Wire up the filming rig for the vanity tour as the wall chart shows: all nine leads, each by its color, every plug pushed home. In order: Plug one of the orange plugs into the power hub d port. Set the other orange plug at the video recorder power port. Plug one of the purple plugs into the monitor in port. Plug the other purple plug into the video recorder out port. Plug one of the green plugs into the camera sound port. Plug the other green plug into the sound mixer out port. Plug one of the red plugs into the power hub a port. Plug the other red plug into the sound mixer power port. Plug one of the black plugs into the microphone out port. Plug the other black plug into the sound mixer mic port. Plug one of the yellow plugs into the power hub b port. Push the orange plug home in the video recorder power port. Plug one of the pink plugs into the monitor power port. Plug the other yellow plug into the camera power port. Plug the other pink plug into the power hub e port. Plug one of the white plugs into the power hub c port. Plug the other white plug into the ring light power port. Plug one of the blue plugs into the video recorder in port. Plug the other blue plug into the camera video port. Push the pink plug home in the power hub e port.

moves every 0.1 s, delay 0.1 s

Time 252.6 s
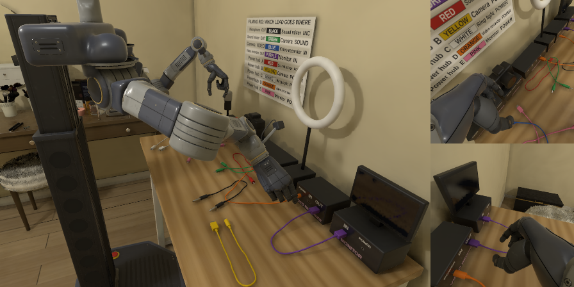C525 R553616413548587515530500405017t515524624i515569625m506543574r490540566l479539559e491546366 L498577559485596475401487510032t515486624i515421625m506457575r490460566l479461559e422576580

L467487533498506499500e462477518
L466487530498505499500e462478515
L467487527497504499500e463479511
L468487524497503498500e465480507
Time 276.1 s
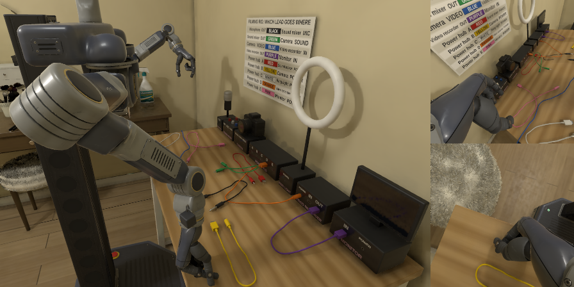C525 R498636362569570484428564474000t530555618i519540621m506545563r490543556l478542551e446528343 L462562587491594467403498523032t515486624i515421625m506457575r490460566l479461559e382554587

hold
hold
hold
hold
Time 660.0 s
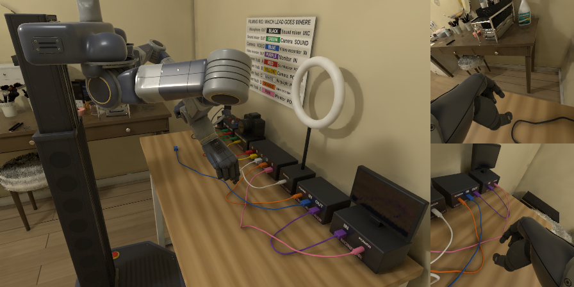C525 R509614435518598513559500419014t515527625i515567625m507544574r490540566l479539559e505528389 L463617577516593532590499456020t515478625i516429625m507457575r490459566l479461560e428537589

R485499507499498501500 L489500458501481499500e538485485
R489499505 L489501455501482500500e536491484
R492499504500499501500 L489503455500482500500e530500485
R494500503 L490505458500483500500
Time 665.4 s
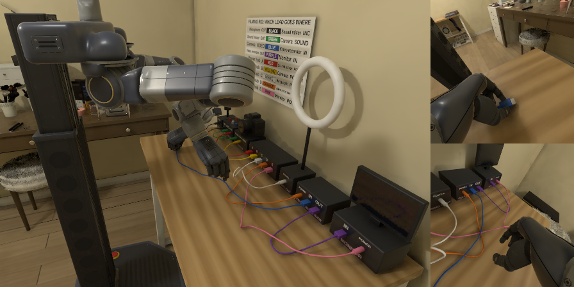C525 R503614438516598513561501421014t515527625i515567625m507544574r490540566l479539559e508530394 L453638539491592538597499524004t515466624i515439625m507456568r490460561l479460555e451553576

hold
Lm500500497r500499497l500499498
L499499500
L499497500m500500497r500499498l500499498
L500495500
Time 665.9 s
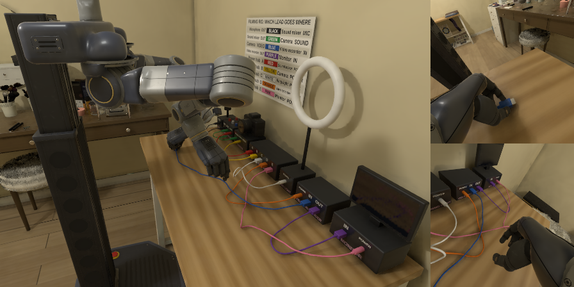C525 R503614438516598513561501421014t515527625i515567625m507544574r490540566l479539559e508530394 L452638539491592538597499524004t515466624i515439625m507456565r490459558l479459552e451552576

L500493500
L499493500m499499499r499499499l500499499
L499493500
L499494500
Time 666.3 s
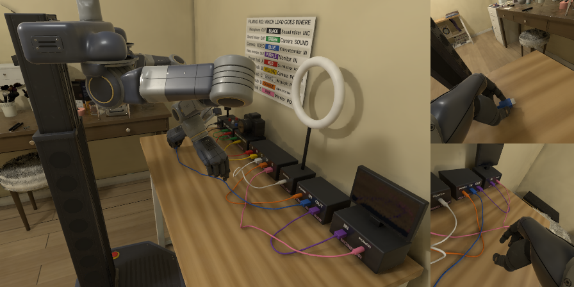C525 R503614438516598513561501421014t515527625i515567625m507544574r490540566l479539559e508530394 L453635539491592538597499524004t515466624i515439625m506455563r490458556l478458551e451550577

hold
hold
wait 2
L499498499500501500500
L499497499500502500500
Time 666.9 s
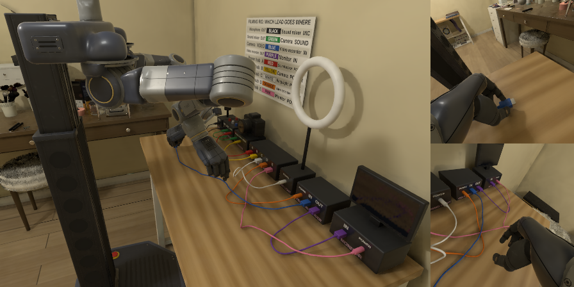C525 R503614438516598513561501421014t515527625i515567625m507544574r490540566l479539559e508530394 L453634539491592538597499523004t515466624i515439625m506455563r490458556l478458551e451550577

L500497499500502499500
L500497500500502499500
L500496500500503500500
L500495499500504500500
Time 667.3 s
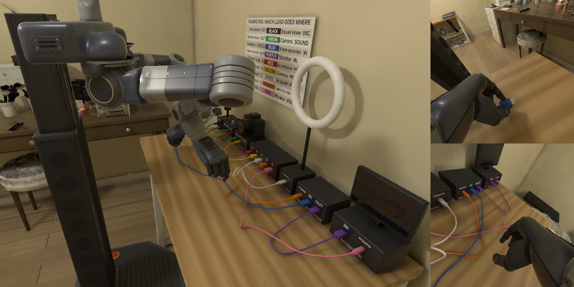C525 R503614438516598513561501421014t515527625i515567625m507544574r490540566l479539559e508530394 L453633539493592538598499520004t515466624i515439625m506455563r490458556l478458551e451549576

L500494499500504500500e502500499
L501494499500505500500
R499499500 L501493499500506500500
L501491498501507500500
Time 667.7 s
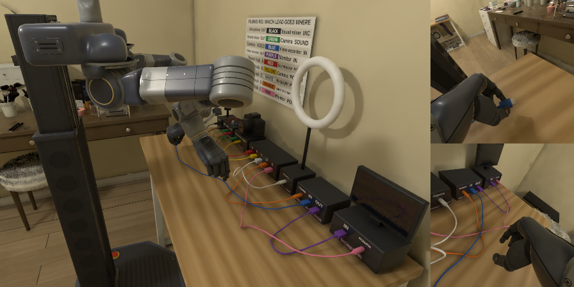C525 R503614438516598513561501421014t515527625i515567625m507544574r490540566l479539559e508530394 L454630539496592539599499512004t515466624i515439625m506455563r490458556l478458551e453548576

L503491497501508500500
L504491497500509500500
L504492498500510500500
L505493497500511500500
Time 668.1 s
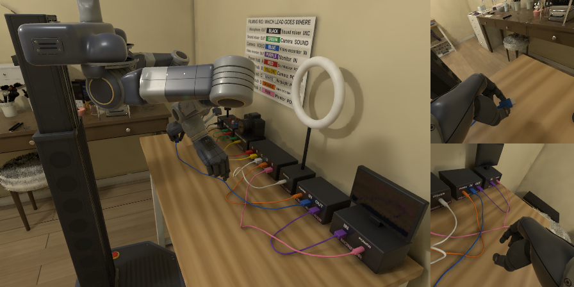C525 R503614438516598513561501421014t515527625i515567625m507544574r490540566l479539559e508530394 L456626538502592539600499498004t515466624i515439625m506455563r490458556l478458551e456545573

L507493495500512500500
L509493494500513500500
L511493492500514500500
L514494490500514500500
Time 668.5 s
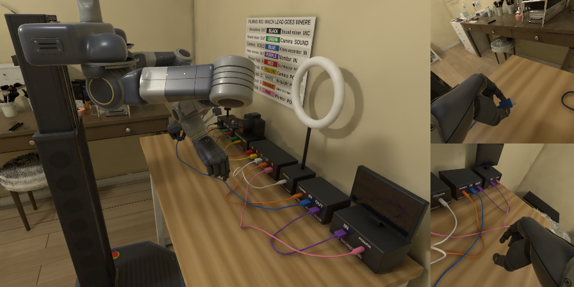C525 R503614438516598513561501421014t515527625i515567625m507544574r490540566l479539559e508530394 L461624535509592538598499478004t515466624i515439625m506455563r490458556l478458551e461543568

L517495490500515500500
L519495491500516500500e516490481
L521496490500516500500e518484477
L523497490500516499500
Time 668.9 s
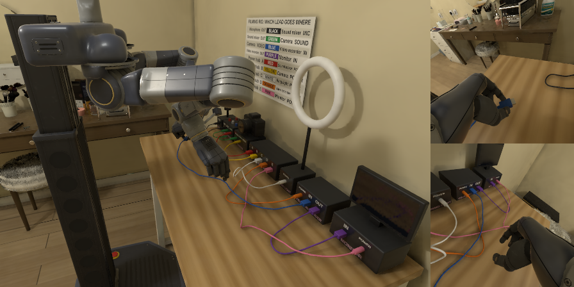C525 R503614438516598513561501421014t515527625i515567625m507544574r490540566l479539559e508530394 L470622530518592535590499456004t515466624i515439625m506455563r490458556l478458551e469538559

L524498491500517499500
L524499492500517500500
L525501492500516500500
L526502492500516500500
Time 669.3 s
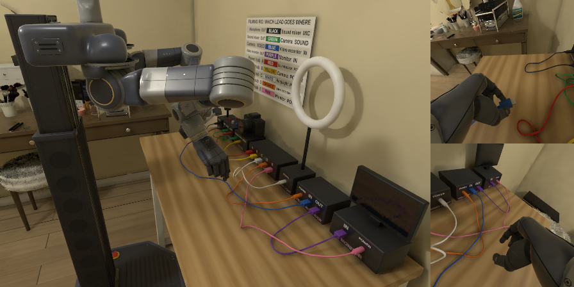C525 R503614438516598513561501421014t515527625i515567625m507544574r490540566l479539559e508530394 L482622526526592529576499434004t515466624i515439625m506455563r490458556l478458551e473536552

L527503493500516499500
L527504495500515499500
L527504497500514500500
L526504498500513500500
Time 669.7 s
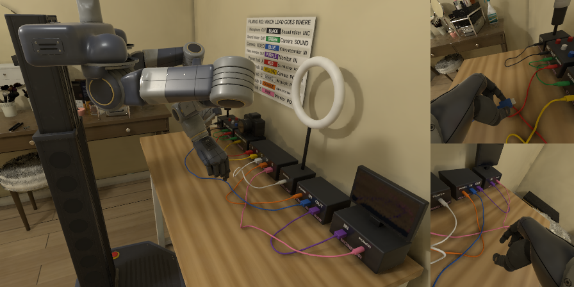C525 R503614438516598513561501421014t515527625i515567625m507544574r490540566l479539559e508530394 L495623523532592522558499419004t515466624i515439625m506455563r490458556l478458551e476535546

L524504500500512499500e501503498
L522503503500511499500
L520504505500508500500
L520505506500506500500
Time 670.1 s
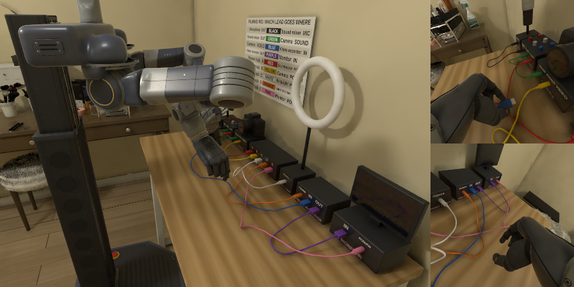C525 R503614438516598513561501421014t515527625i515567625m507544574r490540566l479539559e508530394 L506625523535592517545499411004t515466624i515439625m506455563r490458556l478458551e476536545

L518505506500504500500
L516505505500503500500
L515505505500503499500
L513504504
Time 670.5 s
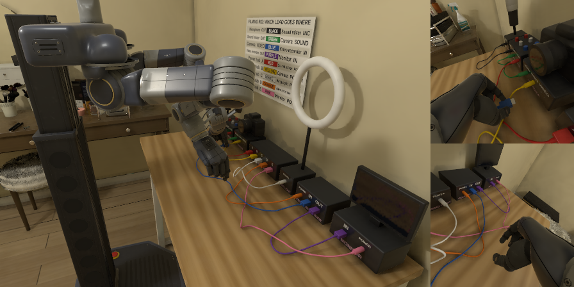C525 R503614438516598513561501421014t515527625i515567625m507544574r490540566l479539559e508530394 L514628525536592515540499408004t515466624i515439625m506455563r490458556l478458551e476537544

L510503504500502500500
L509504503
L507503503500501500500
L505502502500501500500
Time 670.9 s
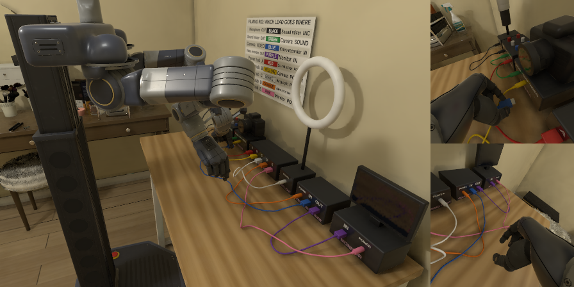C525 R503614438516598513561501421014t515527625i515567625m507544574r490540566l479539559e508530394 L518630527536592514538500407004t515466624i515439625m506455563r490458556l478458551e477538544

L504501502
L504501501500501499500
hold
Lt502472488i506531485r500499499
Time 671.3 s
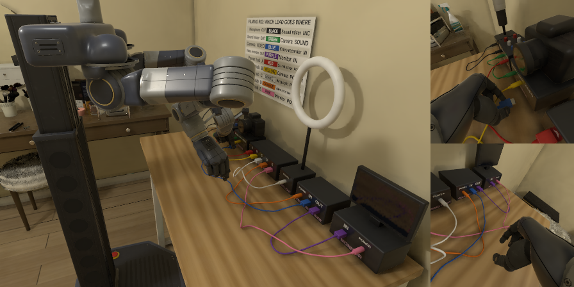C525 R503614438516598513561501421014t515527625i515567625m507544574r490540566l479539559e508530394 L520630527537592514536499407004t515466624i515439625m506455563r490458556l478458551e477538543

hold
hold
hold
hold
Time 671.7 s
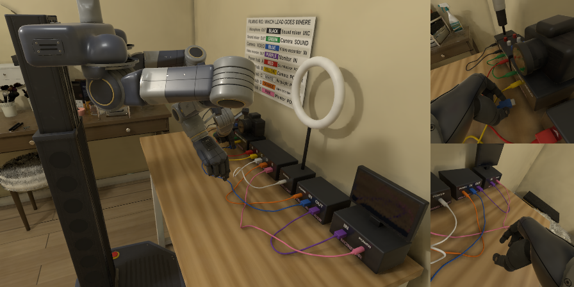C525 R503614438516598513561501421014t515527625i515567625m507544574r490540566l479539559e508530394 L520630527537592514536499407004t513466624i516439625m506455563r490457556l478458551e477538543

hold
Lt505472488
hold
L501499501500499500500
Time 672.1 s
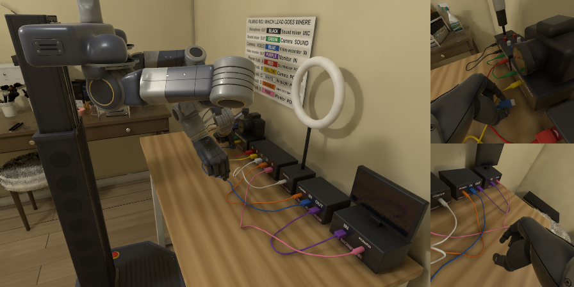C525 R503614438516598513561501421014t515527625i515567625m507544574r490540566l479539559e508530394 L520630527537592514536499407004t513466624i516439625m506455563r490457556l478458551e477538543

L504499503500498500500
L507499504500497500500
L508499504500496500500
L509499504500496500500
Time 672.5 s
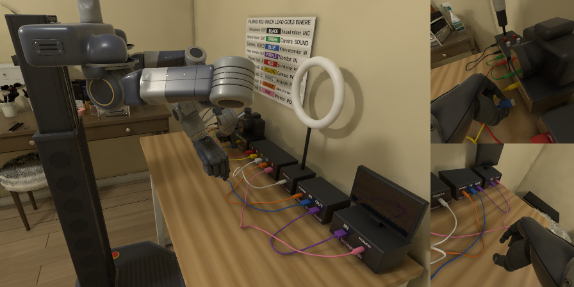C525 R503614438516598513561501421014t515527625i515567625m507544574r490540566l479539559e508530394 L523630529536592516541500409004t513466624i516439625m506455563r490457556l478458551e477539542

L508500503500496500500t506472488
L507500502
L507499502500499500500
hold
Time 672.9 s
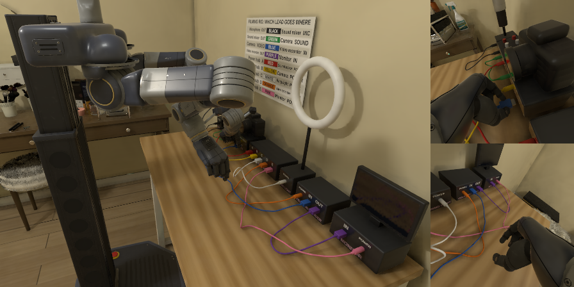C525 R503614438516598513561501421014t515527625i515567625m507544574r490540566l479539559e508530394 L527630530535592517544500410004t515466624i516439625m506455563r490457556l478458551e478541540

L501499501
hold
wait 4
L499499501
L500499502
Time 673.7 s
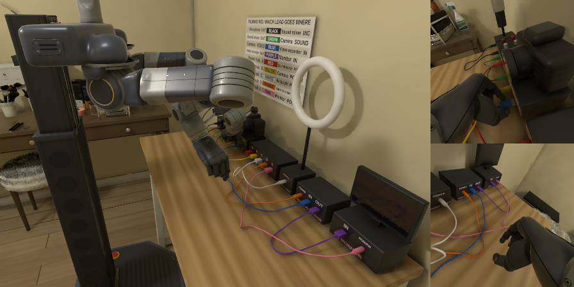C525 R503614438516598513561501421014t515527625i515567625m507544574r490540566l479539559e508530394 L528630530535592517544500410004t515466624i516439625m506455563r490457556l478458551e478541540

hold
L500500501
L501499501
hold
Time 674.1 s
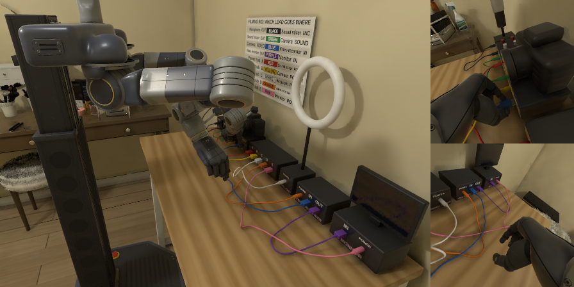C525 R503614438516598513561501421014t515527625i515567625m507544574r490540566l479539559e508530394 L528630531535592517544500410004t515466624i516439625m506455563r490457556l478458551e478541540

L500499501
L501499501
L501499501
L501500501t507472488
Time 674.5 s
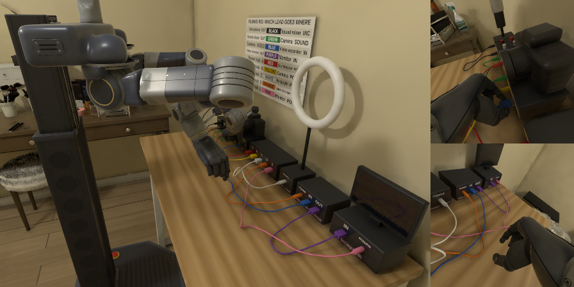C525 R503614438516598513561501421014t515527625i515567625m507544574r490540566l479539559e508530394 L529630531535592517544500410004t514466624i516439625m506455563r490457556l478458551e478541540

L501500501
hold
hold
L501499502500499499500
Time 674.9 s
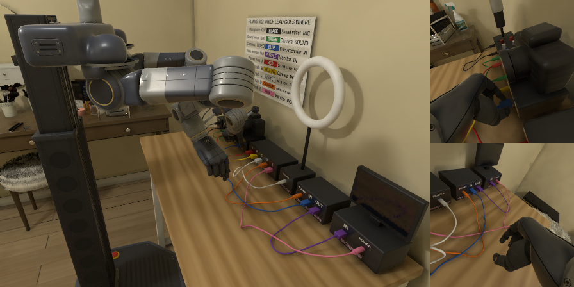C525 R503614438516598513561501421014t515527625i515567625m507544574r490540566l479539559e508530394 L529630531535592517544500410004t515466624i516439625m506455563r490457556l478458551e478541540

L502499502
L502499502500499500500
L502500502500499500500
L503500502500499499500
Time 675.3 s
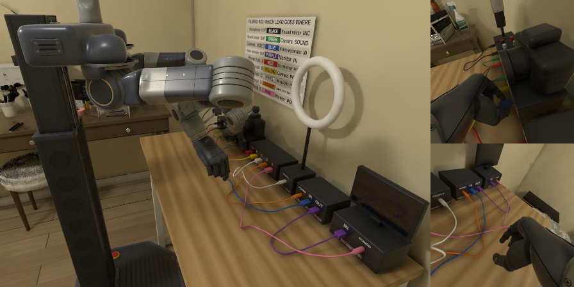C525 R503614438516598513561501421014t515527625i515567625m507544574r490540566l479539559e508530394 L529630531535592517546500411004t515466624i516439625m506455563r490457556l478458551e478541540

L503499502500499499500
hold
hold
L503500503500499500500
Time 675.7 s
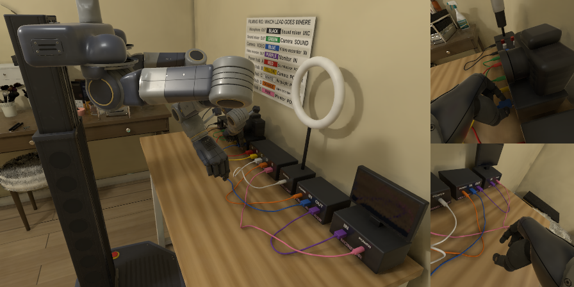C525 R503614438516598513561501421014t515527625i515567625m507544574r490540566l479539559e508530394 L530630531535592518546499411004t515466624i516439625m506455563r490457556l478458551e478541540

hold
L503500503501499499500
L504500504
L505500504500499499500
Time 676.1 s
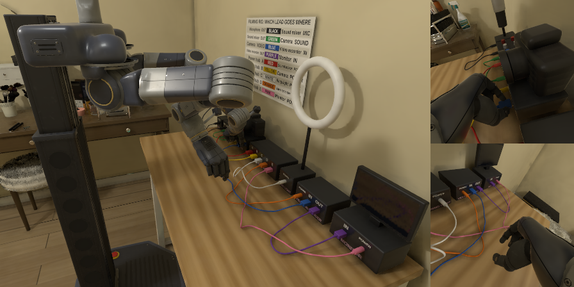C525 R503614438516598513561501421014t515527625i515567625m507544574r490540566l479539559e508530394 L530630531534592518548500412004t513466624i516439625m506455563r490457556l478458551e478542539

L505500505
L505500505
L505501504501499499500
L505500504t510472488i506530485
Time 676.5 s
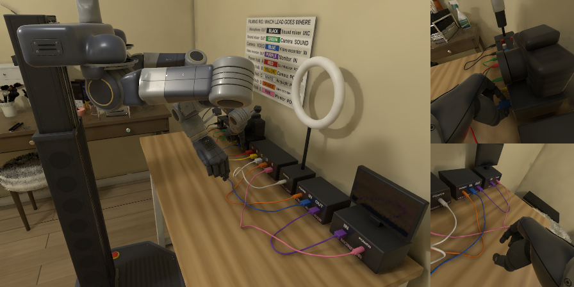C525 R503614438516598513561501421014t515527625i515567625m507544574r490540566l479539559e508530394 L531630532534592519549500413004t513466624i516439625m506455563r490457556l478458551e478542539

hold
L505499505500499499500
L506500505
hold
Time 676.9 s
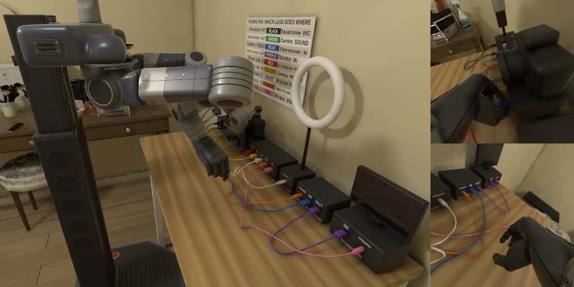C525 R503614438516598513561501421014t515527625i515567625m507544574r490540566l479539559e508530394 L531630532533592519550500413004t512466624i515439625m506455563r490457556l478458551e478543538

hold
L504499504
L503499503501501499500
L501500502501502499500
L500500501t512472488i506530486
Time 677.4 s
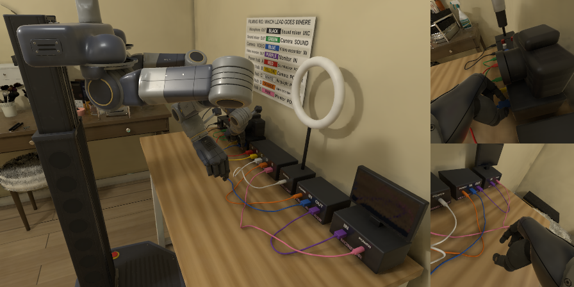C525 R503614438516598513561501421014t515527625i515567625m507544574r490540566l479539559e508530394 L531630532534592519549500413004t513466624i515439625m506455563r490457556l478458551e478542539

L499500501500501499500
L498500500500502499500
L498500500
L498500500
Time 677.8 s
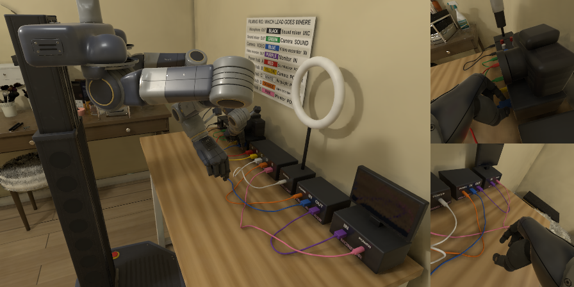C525 R503614438516598513561501421014t515527625i515567625m507544574r490540566l479539559e508530394 L530630532535592518546500411004t515466624i516439625m506455563r490457556l478458551e478542539

L498500500
hold
hold
hold
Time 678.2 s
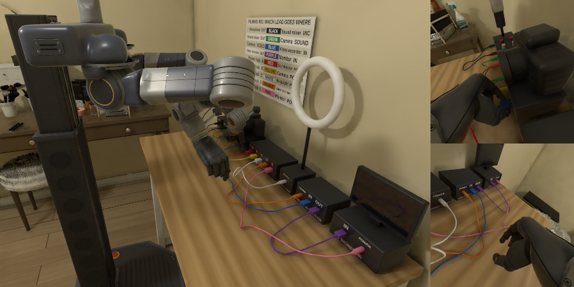C525 R503614438516598513561501421014t515527625i515567625m507544574r490540566l479539559e508530394 L530630531535592518546500411004t516467624i516439625m506455563r490457556l478458551e478542540

hold
L498500501
Lt507471488
hold
hold
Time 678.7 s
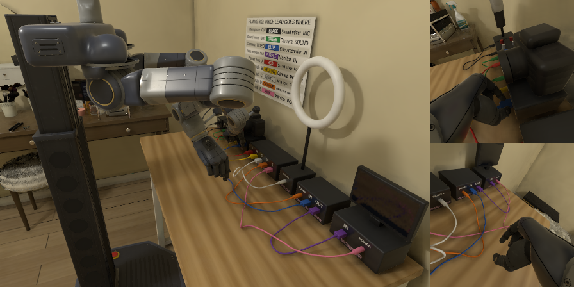C525 R503614438516598513561501421014t515527625i515567625m507544574r490540566l479539559e508530394 L530630532535592518546500411005t516467624i516440625m506455563r490457556l478458551e478541540

L499500501
L500500502
hold
L500500501500500500500
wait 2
Lt504484495i503515494
Lt500499500i500501500
Lt500501500i500499500
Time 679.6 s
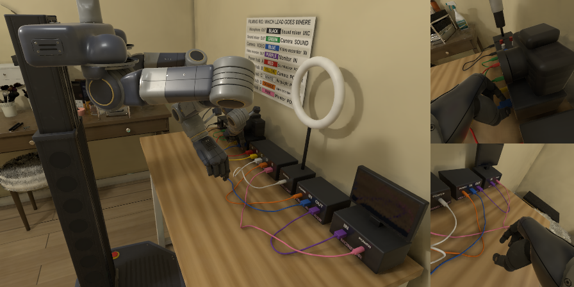C525 R503614438516598513561501421014t515527625i515567625m507544574r490540566l479539559e508530394 L530630532535592518546500411005t516467624i516439625m506455563r490457556l478458551e478542540

Lt500503500i499498500
L499500501t501503500i500497500
Lt501505500i500495500m500500502r500501502l500501501
Lt500503500i499497500m500500504r500503503l501503503
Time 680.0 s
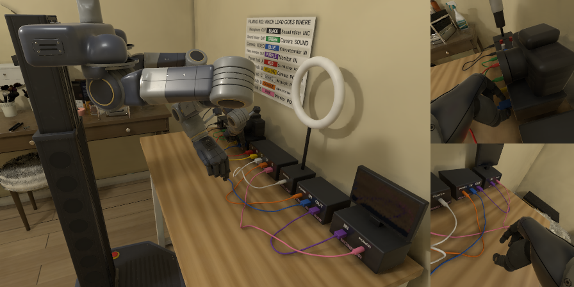C525 R503614438516598513561501421014t515527625i515567625m507544574r490540566l479539559e508530394 L530631532535592518546500411011t515471625i516436625m506455563r490457556l478458551e478542540

Lm500501504r500502506l500501504
Lm500501507r500501504l500501503
Lm500500505l500500506
Lm500499504r500500502
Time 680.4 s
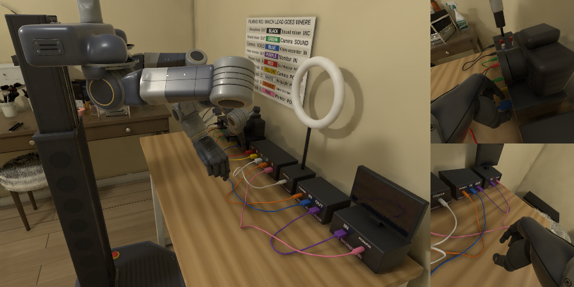C525 R503614438516598513561501421014t515527625i515567625m507544574r490540566l479539559e508530394 L530630532535592518546500411014t515474625i515433625m506457569r490460561l478460555e478542540

Lm500500502r500500502
Lm500500502r500500502
Lm500500502r500500502
Lm500500502r500500502
L499497500r500500502
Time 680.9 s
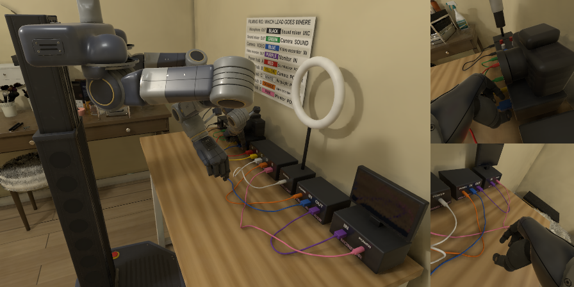C525 R503614438516598513561501421014t515527625i515567625m507544574r490540566l479539559e508530394 L530630532535592518546500411014t515474625i515433625m506456573r490460564l478460559e478542540

L498493500
L495487499r500500501
L492482497
L486481495
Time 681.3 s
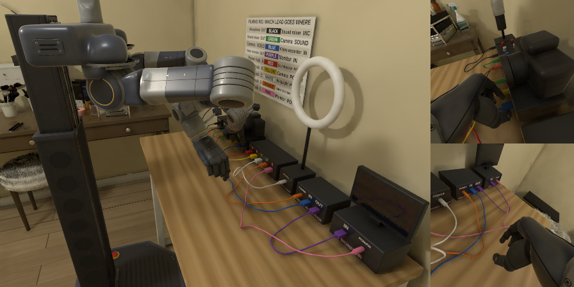C525 R503614438516598513561501421014t515527625i515567625m507544574r490540566l479539559e508530394 L529625531535592518546500411014t515474625i515433625m506457574r490460566l478460559e477538541

L479484493
L478490493
L483496495
L490499497
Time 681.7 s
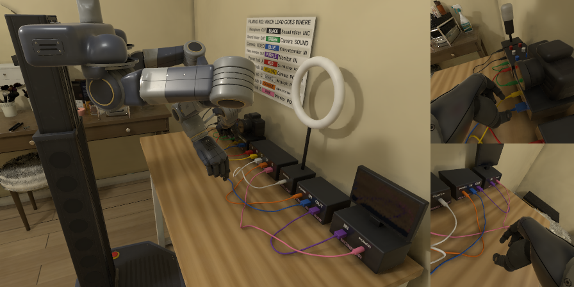C525 R503614438516598513561501421014t515527625i515567625m507544574r490540566l479539559e508530394 L521621528535592518546500411014t515474625i515433625m506457574r490460566l478460559e476533544

hold
hold
L499499500
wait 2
L497499501t499503500i500496500
